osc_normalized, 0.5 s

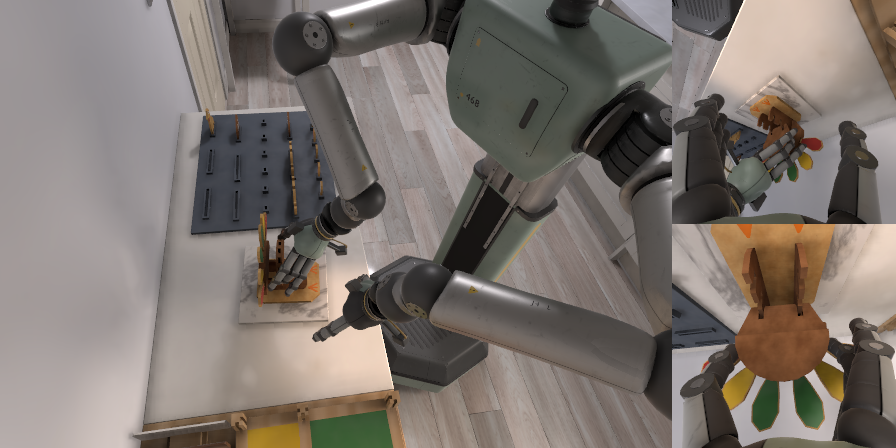R 543 -119 131, 55 -31 -78, 49 87 0, 99, tips 0 -61 145, 23 79 145, 0 56 147, -23 79 145. L 503 86 184, 10 -41 -90, 97 24 0, 126, tips 0 76 145, 23 -74 147, 0 -74 147, -23 -74 147. Base. Camera 725 344 954, -34 -48 -81, -84 53 4

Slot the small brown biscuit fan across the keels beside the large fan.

[-0.002, -0.002, -0.034, 0.000, 0.000, 0.000, -0.33, 0.000, 0.007, 0.004, 0.000, 0.000, 0.000, 0.000, 0.000, 0.000, 0.000, 0.007, -0.007, 0.000, 0.000, 0.000, 0.000, 0.000, 0.000, -1.00, 0.000, 0.000, 0.000, 0.000, 0.000, 0.000, 0.000, 0.000, 0.000, 0.000, 0.000, 0.000, 0.000, 0.000, 0.000]
